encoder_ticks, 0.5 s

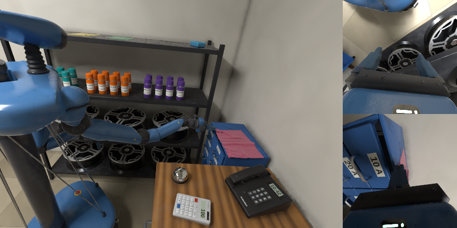R joints 11 54 47 -58 -38 148, 861 -490 906, 71 -68 -18, 13 -12 98, 2. L joints -1 -25 134 0 -101 1, 302 212 609, 14 0 -99, 0 100 0, 94. Torso joints 444. Camera -105 -918 1513, 67 58 -47, 69 -72 9
2176,2661,2581,1390,1611,3730,2,2037,1761,3572,2047,901,2059,94,444

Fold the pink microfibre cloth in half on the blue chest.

2170,2672,2586,1451,1637,3664,0,2036,1761,3572,2047,901,2060,94,444
